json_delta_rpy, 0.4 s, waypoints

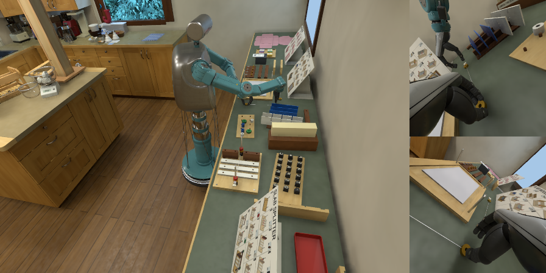R 609 -94 911, -1 0 -100, 42 91 0, 35, tips 15 22 124, 21 72 125, 4 72 125. L 389 -43 878, 0 0 -100, -97 26 0, 17, tips 15 -30 124, 21 -61 125, 4 -62 126. Base. Camera -1 -1633 1893, 1 77 -63, 99 -9 -9

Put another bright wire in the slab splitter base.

{"right": {"position": {"x": -1.2, "y": -9.9, "z": -35.4}, "rotation": {"roll": 0.0, "pitch": -0.3, "yaw": 0.2}, "thumb": {"thumb_x": 0.2, "thumb_y": 0.5, "thumb_z": 0.3}, "index": {"index_x": 0.0, "index_y": 0.1, "index_z": 0.0}, "middle": {"middle_x": 0.0, "middle_y": 0.1, "middle_z": 0.0}}, "left": {"position": {"x": 0.0, "y": -0.1, "z": 0.1}, "grip": 0.01, "thumb": {"thumb_x": 0.0, "thumb_y": -13.2, "thumb_z": -4.0}, "index": {"index_x": -0.5, "index_y": 7.2, "index_z": -2.2}, "middle": {"middle_x": 0.0, "middle_y": 6.3, "middle_z": -2.2}}, "base": {"forward": 0.0, "left": -0.2, "turn_left": 0.0}}
